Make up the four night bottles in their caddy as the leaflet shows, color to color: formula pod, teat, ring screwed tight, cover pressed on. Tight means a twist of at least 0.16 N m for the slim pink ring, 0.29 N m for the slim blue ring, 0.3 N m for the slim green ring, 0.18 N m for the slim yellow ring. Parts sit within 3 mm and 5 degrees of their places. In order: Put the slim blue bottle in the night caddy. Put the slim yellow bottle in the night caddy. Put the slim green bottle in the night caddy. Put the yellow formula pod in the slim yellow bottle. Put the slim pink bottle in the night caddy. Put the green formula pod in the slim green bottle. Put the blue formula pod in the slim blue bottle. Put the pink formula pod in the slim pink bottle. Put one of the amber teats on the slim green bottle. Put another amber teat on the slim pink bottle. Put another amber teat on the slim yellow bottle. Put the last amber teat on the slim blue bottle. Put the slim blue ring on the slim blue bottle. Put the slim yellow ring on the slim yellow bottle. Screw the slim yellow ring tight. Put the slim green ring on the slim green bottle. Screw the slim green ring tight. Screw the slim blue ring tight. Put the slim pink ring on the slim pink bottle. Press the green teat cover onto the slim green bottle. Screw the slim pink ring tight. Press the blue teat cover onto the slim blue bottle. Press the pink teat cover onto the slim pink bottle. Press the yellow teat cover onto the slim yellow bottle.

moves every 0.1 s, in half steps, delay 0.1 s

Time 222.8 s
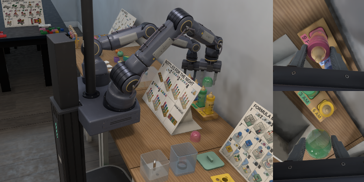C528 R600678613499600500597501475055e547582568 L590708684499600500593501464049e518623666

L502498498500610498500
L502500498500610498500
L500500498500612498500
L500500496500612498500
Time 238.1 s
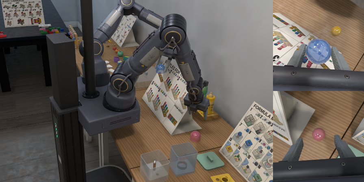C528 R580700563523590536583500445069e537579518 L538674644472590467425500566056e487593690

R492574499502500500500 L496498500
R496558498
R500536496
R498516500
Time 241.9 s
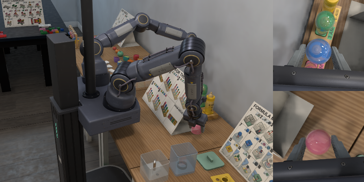C528 R583722568524590536583500445056e554598518 L597691663523590463415500447056e508615682

L500518502
L502538502
L502550502
L500546500
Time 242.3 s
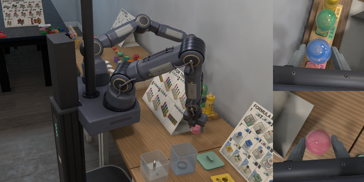C528 R583722568524590536583500445056e554598518 L597695663523590463415500447056e509618681

L496538500
L496526502
L496520500
L498518500
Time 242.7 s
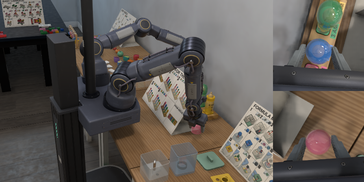C528 R583722568524590536583500445056e554598518 L598704663523590463415500448056e511623682

R500498500 L498518498
hold
hold
hold
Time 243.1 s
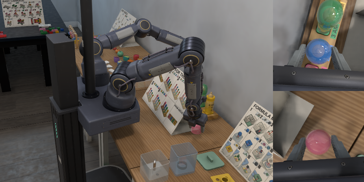C528 R583722568524590536583500445056e555598518 L598704663523590463415500447056e511624682

L496512500
L496506500
L496500500
L494494501
hold
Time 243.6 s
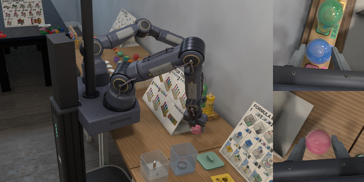C528 R584722568524590536583500445056e555598518 L598704663523590462415500447056e511623682

L496494500
hold
hold
hold
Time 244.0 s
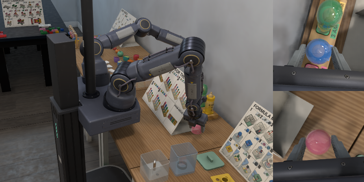C528 R584722568524590536583500444056e554598518 L598703663523590463415500447056e510622682

hold
hold
L494496501
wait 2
L496498500
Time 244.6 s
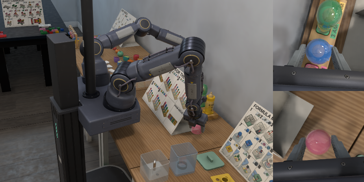C528 R584722568524590536583500445056e554598518 L597703663524590463415501447056e510622682

hold
R498486500 L496502500
R498464500 L498506500
R498434502 L498508502500500502515
R498404504 L496504502500500500513
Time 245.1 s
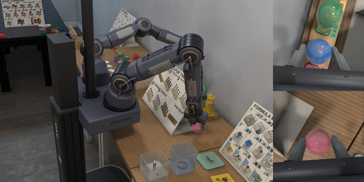C528 R584717568524590536583500444056e553595518 L598704663523590463415500447056e510623682

R498388504
R495386507e417414531
R495386507e411422532
R497386510502498500500e412436526
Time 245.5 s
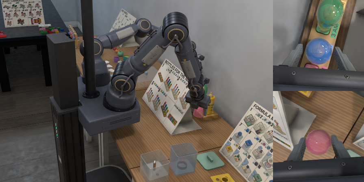C528 R583694569524590536583500444056e537577524 L597704664523590463415500447069e511623682

R502384514
R500390520500498500500
R499396528500496500500 L498494500
R500398540500496500500 L498486500
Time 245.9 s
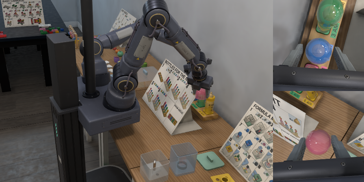C528 R584670572524590537584500445056e519565528 L597704664523590463415500447069e511623682

R502418558500494500500 L498472500
R503452584500492500500 L496456498
R503484604500490500500 L490442505502500502500
R502506610500490500500 L482432520504500504500
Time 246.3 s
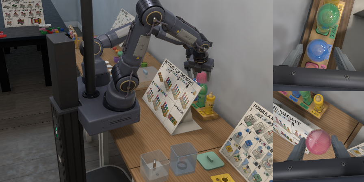C528 R585656587522590538586500450056e513563528 L597698664523590463415500447069e510620682

R500516613502490500500 L464440540507500505500
R499518615502490500500 L444460560511500507500
R498520611500490498500 L432482576513500509500
R500522609500490498500 L427490585513500509500
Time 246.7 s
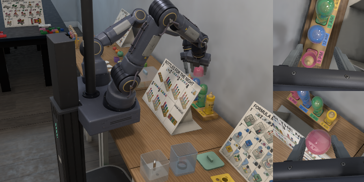C528 R585660610518590539590501456056e526566538 L589687673519593469415500447069e504610684

R504522610502490500500 L424492591513500509500
R506522606502492500500 L423496589515500508500
R504522606502490498500 L423494587515500510500
R504524608502490498500 L421494587515500510500
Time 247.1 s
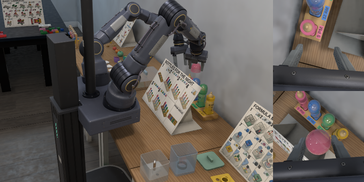C528 R587665634516590540593501462056e537571553 L573686692514597479415501447069e494602691

R504524608500490500500 L425494585515502510500
R504524610500490500500 L423496585515502510500
R504522610502490500500 L425496583515500510500
R504520610502490500500 L428496580515500510500
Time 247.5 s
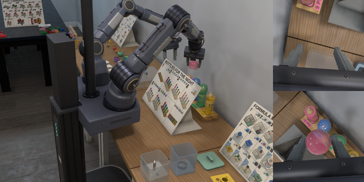C528 R588670657513590541595501470056e544580571 L558685711507599490415500448069e486597694

R505524602502492498500 L438504573513500509500
R504536594502492498500 L443520571511500507500
R504552572502492500500 L457532551509500505500
R504566552 L477536527
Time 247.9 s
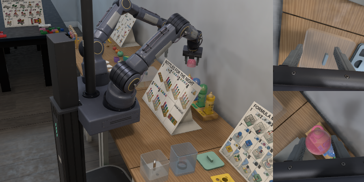C528 R589677679510590542597500476056e548593588 L545688727501600498415500448069e480595697

R503570530500498500500 L493528507
R501554510 L498512500
R502532498
hold
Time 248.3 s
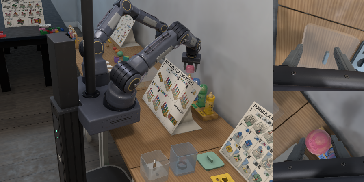C528 R590690685509590542597501478056e550604597 L543693729500600499415500448069e480598699

hold
hold
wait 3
R500498496 L501498494
L503498494
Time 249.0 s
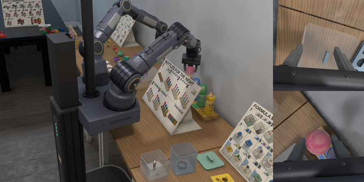C528 R590691685509590542597501478056e551605597 L543693729500600500415500448069e480598699

hold
R498498496
hold
hold
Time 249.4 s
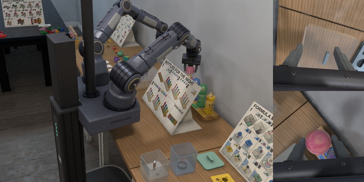C528 R590691684509590542597501478056e551605597 L544693729500600500415500448069e480598699

R500512498
R498532498
R496546500
R496544500
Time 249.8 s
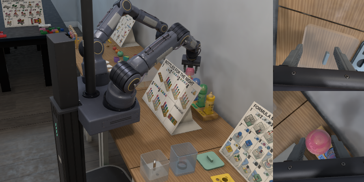C528 R590694684509590542597501478056e551607597 L544693729500600500415500448069e480598699

R498534500502500498500
R500526498
R500522498
R498520496
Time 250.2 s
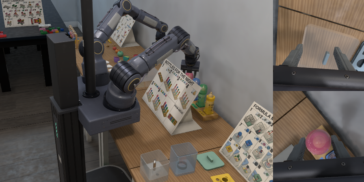C528 R589702685510590543597500478056e552611599 L544693729500600500415500448069e480598699

R496516496
hold
hold
hold
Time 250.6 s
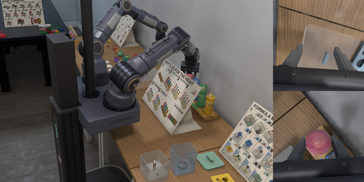C528 R590703685510589544597500477056e553612599 L544693729500600500415500448069e481598699

R496510496
R495502494
R496494496
R498490496
R498488496
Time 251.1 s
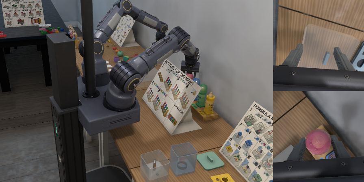C528 R589703685510590543597500478056e552611599 L544693729500600499415500448069e480598699

hold
hold
R500498498
hold
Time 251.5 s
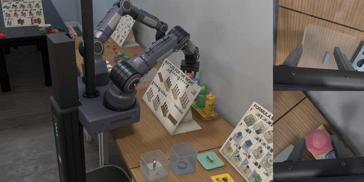C528 R589702685510590543597500478056e552610599 L544693729500600500415500448069e480598699

hold
hold
R500504498
R500510498500500500515
R500510496500500500513
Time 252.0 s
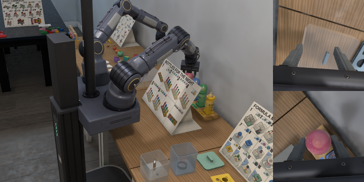C528 R589702685510590543597500478056e552611599 L544693729500600500415500448069e480598699

hold
hold
R498496498
R498488498
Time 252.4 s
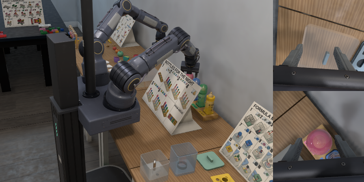C528 R589704685510590543597500478070e552612599 L544693729500600499415500448069e480598699

R500478498
R500462498
R498444498
R498424496
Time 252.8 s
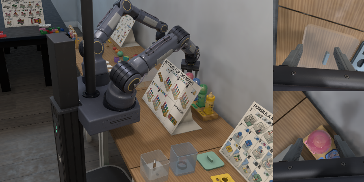C528 R590700685510590543597500478069e552609598 L544693729500600499415500448069e480598699

R495412494
R493404491
R487402487498500502500
R472406483494500503500
